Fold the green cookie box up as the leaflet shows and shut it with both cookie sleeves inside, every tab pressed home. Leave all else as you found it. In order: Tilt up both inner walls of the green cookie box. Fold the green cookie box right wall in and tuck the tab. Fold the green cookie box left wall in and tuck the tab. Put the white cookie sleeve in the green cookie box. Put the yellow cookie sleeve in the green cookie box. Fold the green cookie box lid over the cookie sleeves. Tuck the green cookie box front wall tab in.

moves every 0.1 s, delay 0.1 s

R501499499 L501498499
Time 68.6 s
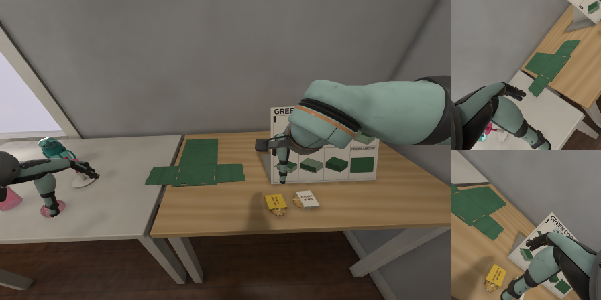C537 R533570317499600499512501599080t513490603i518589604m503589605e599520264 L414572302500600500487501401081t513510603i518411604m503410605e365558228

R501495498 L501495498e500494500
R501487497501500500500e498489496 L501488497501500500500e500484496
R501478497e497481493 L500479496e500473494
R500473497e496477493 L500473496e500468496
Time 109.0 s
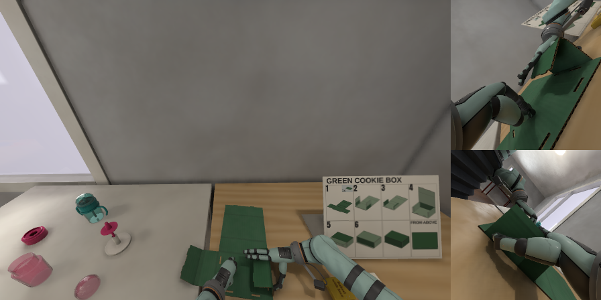C529 R534660317454589504412454511080t576523579i523628571m504629585e603617250 L506658313524586545460551424000t510460602i517462604m504458605e439640220

R502505499500500491500e507491506
R502506499499500490500e507490507
R503506498499500490500
R503506499500500492500
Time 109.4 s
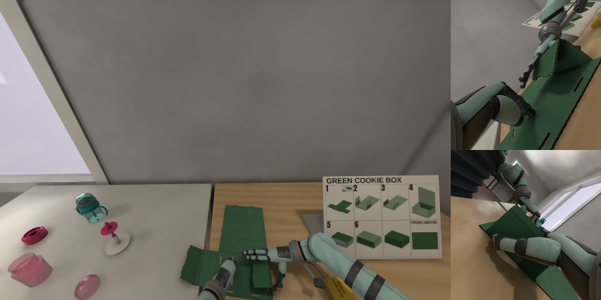C529 R535661316465594503407465512080t576523579i523628570m504629585e606613253 L506657313524586545460551424000t511460602i517462604m504458605e439640220

R502507499500499493500
hold
R502506499
hold
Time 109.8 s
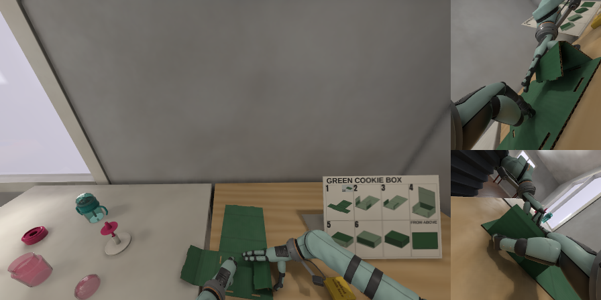C529 R535661316473596502405473512080t576523579i523628570m504629585e607611255 L506657313524586545460551424000t511460602i517462604m504458605e439640220

hold
hold
hold
hold
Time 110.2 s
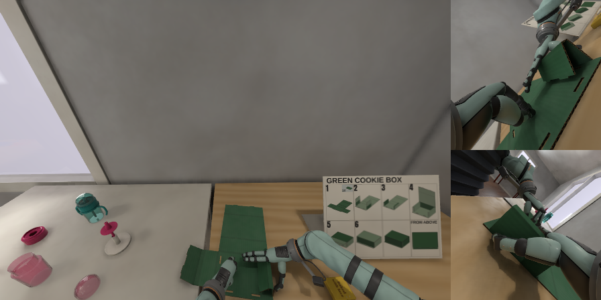C529 R535662316473596502405473512080t576523579i523628570m504629585e606611254 L506657313524586545460551424000t511460602i517462604m504458605e439640220

hold
R501504499498500499500 L503496495496498497500e501500500
R502505497496500498500 L507489490492496494500e503500499
R503505497496500498500i499492512m499500500 L510491487489495491500t503498500i500501500m500502499e503500499
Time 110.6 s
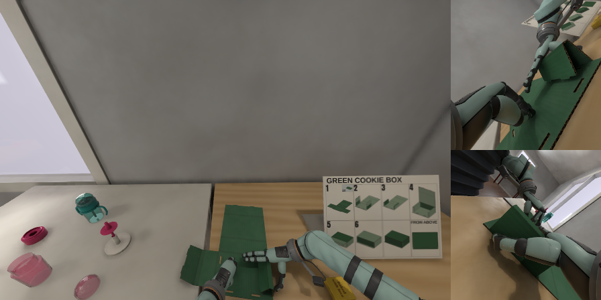C529 R535662316473596501404473512080t576523579i523628570m504629585e606611254 L506657312524587543462550422000t510461603i517462604m504459606e439639219

R502506496496500498500i499489515 L511497484487495489500e501500500
Ri499487516m498500501 L512501483487495488500t503497499m500502498e499500500
Ri500494507 L515503484488496487500t503498499m500502498e497500503
Ri501505494 L523505489490500485500t503498499e493501513
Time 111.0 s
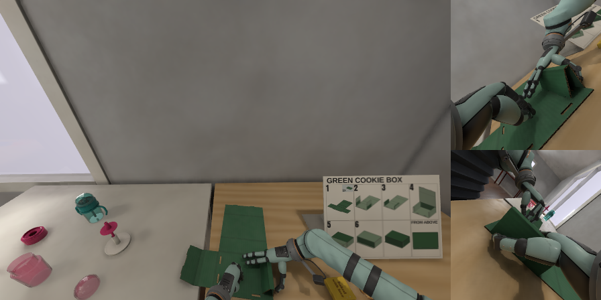C529 R536662315475597496404476513080t576523579i522617586m503629585e606610255 L511655305535589530475540412000t510461603i518461604m503458606e440639219

Ri501507492m500499501 L529506493494504485500t503494498i499504498m501504498e492502521
L525504496497503491500t504491497i499506497m501505498e497502518
L518503497t504490496i499507497e504501511
L514503498t504490496i499507497m500505498
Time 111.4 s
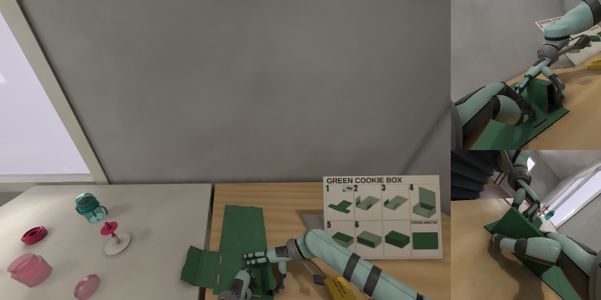C529 R536662315475597496404476514080t576523579i523620583m502628587e607610256 L523656301552583521481535408000t511460602i518462604m504458604e439640226

L512503499t503489495m500506498
L510503499t503491496i498506497m500505498
L510503499m501504499
L509503499
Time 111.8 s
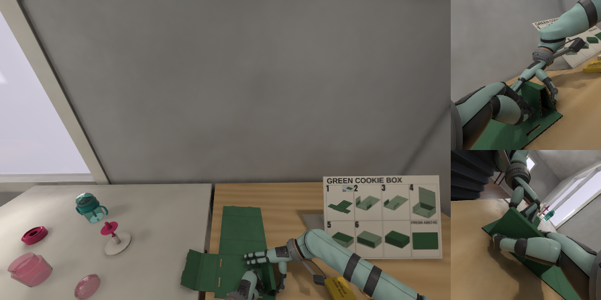C529 R537662315475597496404476513080t576523579i523620583m502628587e607610256 L527656301552583520481534408000t511460602i518463603m503460604e442640226

R500506499499500499500i500503496m502501499 L508504500t505485492i499509495m501506497
Ri500506492m503501498 Lt505484492
Ri500506491m503502496 L505504500t505483491i499509495m501507496
Ri500505492m502503495 Lt505482491i499510495
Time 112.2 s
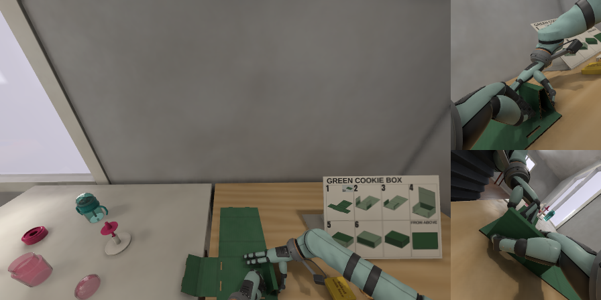C529 R537662315475597496404476513080t576521580i523622580m504629586e607610256 L528656301552583520481534408000t510460602i517464603m503459604e443640226

Ri500505491m500502496 Lt505481490i499510494m501508496
Ri500505491m498500500 Li499511494
R500506499 L504503500t505480489m499509495
R500504499 L504501500t505479488i499512493
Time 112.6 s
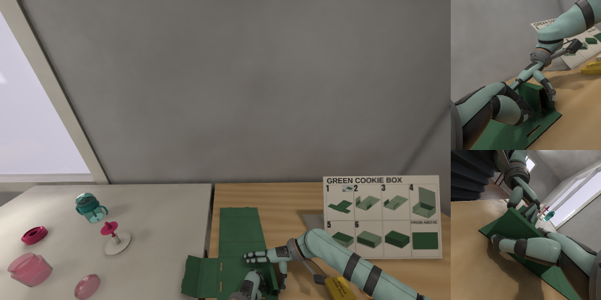C529 R537662315475597496404476513080t576521580i522627573m505631582e607610256 L528657300552583520481534408000t511460602i517465603m506458605e443640226

R500502499 L503500500t505478488i499513493m498511494
R500501499 L503498500t506477487i499513492
R500500499 L503497500t506477486i498514492m499512493
Ri501491513m500497504 L503498500
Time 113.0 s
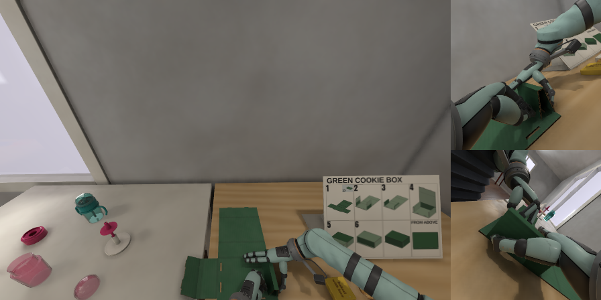C529 R536662314475597495404476513080t576521580i522628571m504630583e607610255 L528656300552583520481534408000t510459602i517465603m503457606e443640226

Ri501487517m500494508 L503498500t507476485i498514491
Ri501486517m499493509 L503498501t505485493i499507496m502508496
Ri501495506m499493508 L504499501t505484492i499507496
Ri500507492m499499502 L504499500t507474483i498514491m501513493
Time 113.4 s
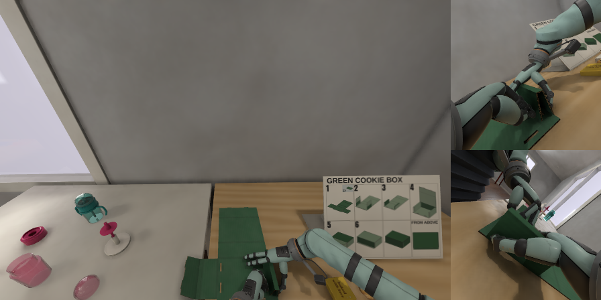C529 R537662314475597495404476513080t576521580i523615588m504626590e607609255 L530656300552583520481534408000t510458602i517467602m503458605e444640226

Ri498507493m500505495 L503499500t507472482m500514492
Lt508472481i498515490m500514491
Lt506480489i499508495m500511494
Lt505482490i499507496m501510495
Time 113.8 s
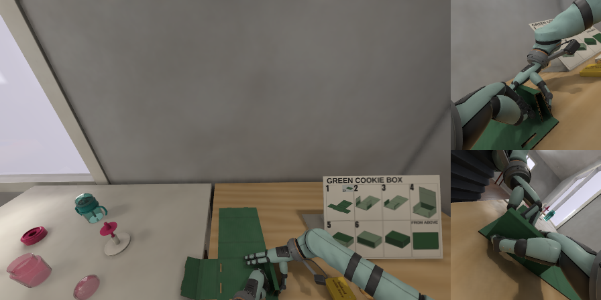C529 R537662314475597495404476513080t576521580i522620583m503627589e607609255 L531656300552583520481534408000t510458601i517468601m503458605e445640226

Lt508471479i498515489m502514491
L501499499t508470478i498516489m501515491
L502499499
L504499499
L504498499i498516489
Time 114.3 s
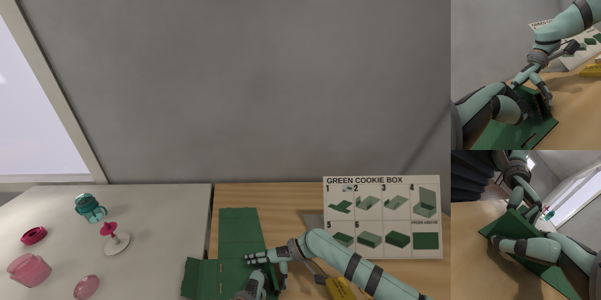C529 R537662314475597495404476513080t576520580i522620582m503627588e607609255 L531656300552583520481534408000t511457601i517468601m503458605e446640226

R500502500 L503498499t506477485i499511492m501512493
L503498499
R499502499 L502499500t507471478i498516488m501515491
R498503499 Li498515489
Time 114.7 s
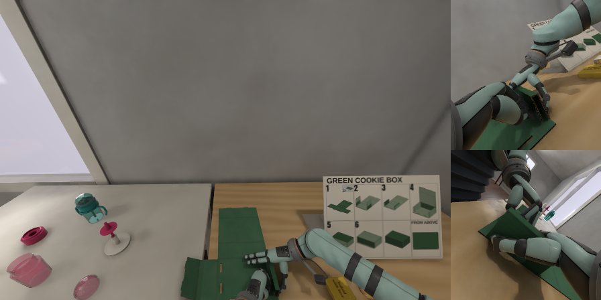C529 R537662314475597496404476513080t576520580i522620582m503627588e607609255 L533656300552583520481534408000t511457601i517468601m504457605e447640226

R499504500i502504494m501506491 L501499500
R499505500i503505492 L500499499t507471479m501515491
Ri503505492m502506491 Lt507472479
R499505499i502505491m501506490 L500499500
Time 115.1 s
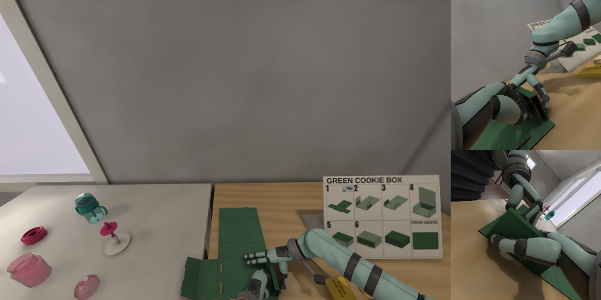C529 R537662315475597496404476513080t576520579i523622580m504630584e607610255 L533656301552583520481534408000t511456601i517469600m503458605e448640227

Ri501505491m501506490
Ri499505491m499506490 Li498514490
hold
L499499500t507474481i498514491m502514492
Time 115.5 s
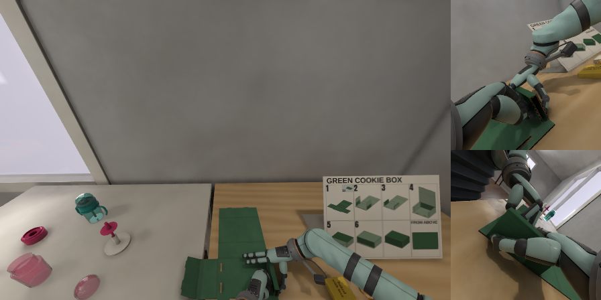C529 R537662315475597496404476513080t576520579i524626574m505635577e607610256 L533656301552583520481534408000t511455600i516469600m503458605e447640227

L492497499t504488493i500501499m501502497
R499503499 L482494498500501500500t502521506i502476507m499480502e477502506
R502497499i499494509m500489515 L467488498501504501500t501542506i503460505m498464501e453500523
R504489500i499491512m500485520 L456483499501508503500t501544506i501456504m500470501e439495530
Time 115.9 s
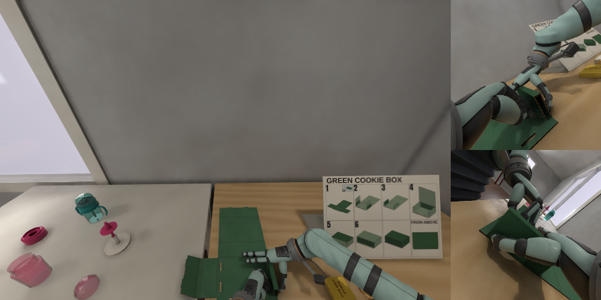C529 R536662315475597495404476513080t576521579i523627572m504638572e606610256 L529655300552583520480534408000t511455600i517465602m503454605e443640228

R504478500i499491511m499484519 L452482501503511505500t503536501m502481499e436487531
R503471499501501500500i500498502m500498502 L453483503505514505500i499485498m502491498
R499499498500500500500i501503496m500506493 L501499498500499500500m501494499
Ri501505494m500508492
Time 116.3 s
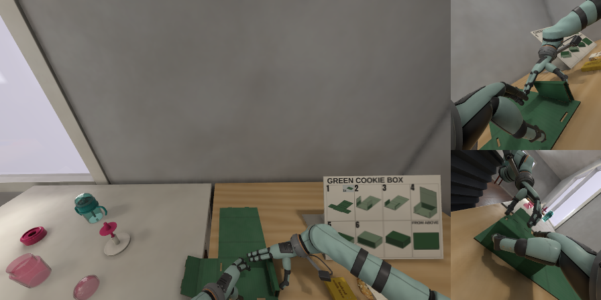C529 R538654314476597496404477514080t576523580i522616587m503620595e611605255 L510648300550585516464537414064t512499605i518422606m503422606e416635240

R501505499m500507492
hold
Rm500502497 L499499500
R498498499m500502497
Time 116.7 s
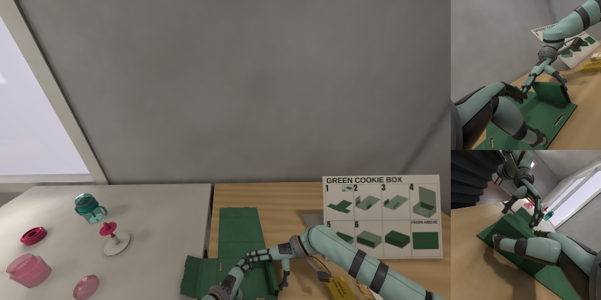C529 R538658314476597495404476514080t576523580i523619584m504627588e608607255 L515650299550585517470535411070t512502604i518419605m503419605e423638235

R503487498501503500500 L486493498501501500500
R509472496502507501500m500503496 L467485497502503500500
R505472495503511502500 L464485500504507501500e452482515
R497481496503515502500 L471491506506512502500e452476528
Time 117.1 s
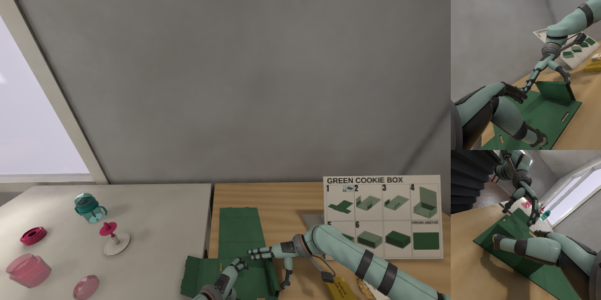C529 R540652313475597498405476518080t576523580i523619583m504627588e613604252 L509647299550585517468536412070t512502604i518419605m503419605e416636235

R492488496503518503500 L477496511507515503500
R492489495504518503500 L480497512508515503500
R492489494504518503500 L482496511508515503500
R492489494504518503500 L483496510508515503500
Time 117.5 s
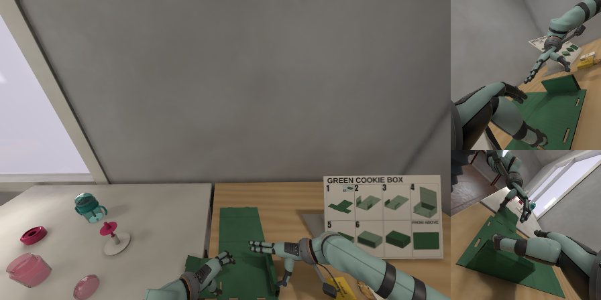C529 R538645312473596509413471540080t576523580i523619583m504627588e618603246 L498644303550585516450544425070t512502604i518419605m503419605e398624248

R492489495505518503500i500502497 L482496510508515503500
R491489495505518503500 L481495510508515503500
R491490494504518503500e478537472 L481496510508515503500
R492490494504519502500 L482497510508515503500
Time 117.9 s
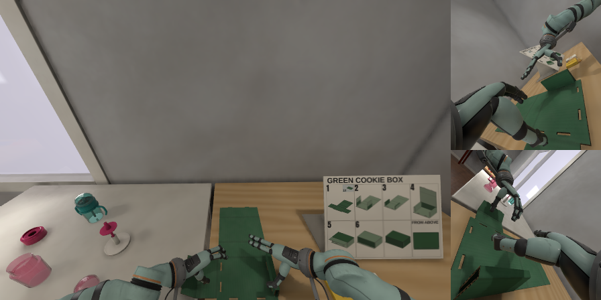C529 R534641310473594523428465560080t576523580i522619583m504627588e616610237 L490643308550585516433549444070t512502604i518419605m503419605e386607260

R493490495505519502500 L483497510508515503500
R492489495505519502500 L483497510508515503500
R492490495504519502500 L483497511508515503500
R492491495504519502500 L483496511507515503500
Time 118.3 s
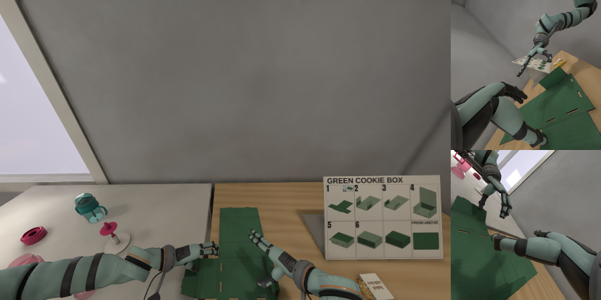C529 R531637309477591535449458575080t576523580i522619583m504627588e603626225 L483642313550585516421552468070t513502604i518419605m503419605e382587272

R492491494505519502500 L483496511508515504500
R491490494505518502500 L483497510508515504500
R494492495503513501500 L484497509508515504500
L484498508507515504500
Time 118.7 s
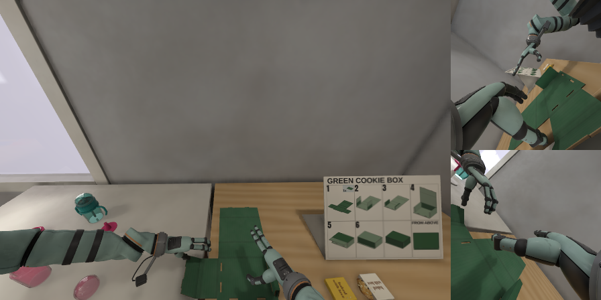C529 R528632307486587547476451584080t576523580i522619583m504627588e579638213 L474641319549586515414550496070t512502604i518419605m503419605e385569282

L489499505505511503500
L496499502
hold
hold
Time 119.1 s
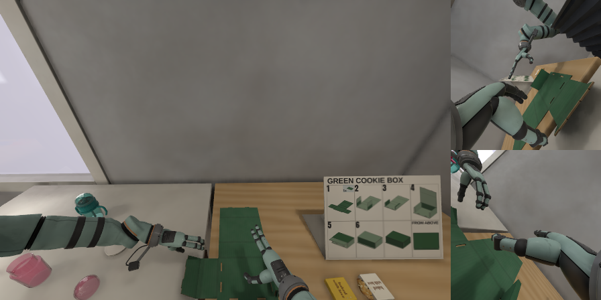C529 R527632306487587548478450584080t576523580i522619583m504627588e578638213 L470640321548586515413548510070t513502604i518419605m503419605e386566284

hold
hold
R501499499 L502499499
R502499498
